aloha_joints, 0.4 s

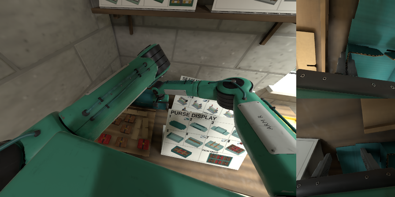R joints 86 -4 -118 67 89 -73 69, 618 55 888, 7 -22 -97, -6 97 -22, 70. L joints 100 -23 137 97 89 45 23, 579 348 885, 6 1 -100, 100 6 6, 2. Torso joints 739. Base. Head 17 49. Camera 132 24 1527, 63 19 -75, 29 -96 0
[1.744, -0.409, 2.391, 1.697, 1.557, 0.780, 0.395, 0.02, 1.501, -0.071, -2.067, 1.164, 1.560, -1.275, 1.205, 0.63, 0.739, 0.000, 0.000, 0.000, 0.299, 0.848]

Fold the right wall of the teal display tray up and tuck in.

[1.749, -0.410, 2.386, 1.696, 1.549, 0.790, 0.403, 0.00, 1.463, -0.086, -2.076, 1.119, 1.544, -1.266, 1.187, 0.63, 0.738, 0.000, 0.000, 0.000, 0.301, 0.848]
